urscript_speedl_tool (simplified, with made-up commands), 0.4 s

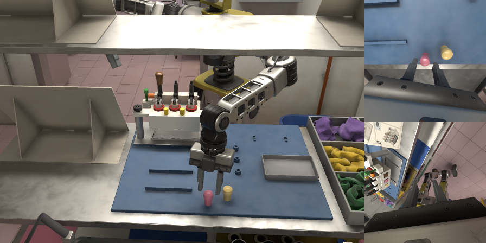R -276 581 1336, 36 88 -30, -56 46 68, 36. L 65 688 731, -6 99 -15, 95 1 -32, 39. Base. Camera 1637, -1 54 84, 100 2 0

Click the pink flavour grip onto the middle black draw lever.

right: speedl(in_tool([0.000, 0.000, 0.000, 0.00, 0.00, 0.00]), a=5)
right: rq_move(172)
left: speedl(in_tool([0.000, -0.007, 0.044, 0.00, 0.00, 0.00]), a=5)
left: rq_move(166)
set_base([0.000, 0.000, 0.000])
